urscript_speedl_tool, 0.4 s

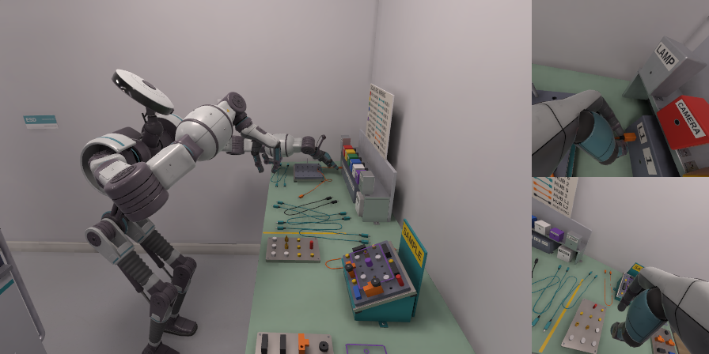R -9 424 1059, 0 100 0, 96 0 -26, 13, tips 22 35 153, 23 81 155, 8 54 93. L 410 736 1821, 73 63 -28, -6 -35 -93, 1, tips 21 -44 153, 24 -76 155, 9 -55 85. Base. Camera 786, -1 40 92, 100 4 0

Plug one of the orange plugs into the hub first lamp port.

speedl(in_tool([0.000, 0.000, 0.000, 0.00, 0.00, 0.00]), a=5) # right
rq_move(227) # right
set_thumb([0.000, 0.000, 0.000]) # right
set_index([0.000, 0.000, 0.000]) # right
set_middle([0.000, 0.000, 0.000]) # right
speedl(in_tool([0.000, 0.000, 0.000, 0.00, 0.00, 0.00]), a=5) # left
rq_move(235) # left
set_thumb([-0.001, 0.002, -0.001]) # left
set_index([0.000, 0.001, 0.001]) # left
set_middle([0.000, 0.000, 0.006]) # left
set_base([0.000, 0.000, 0.000])
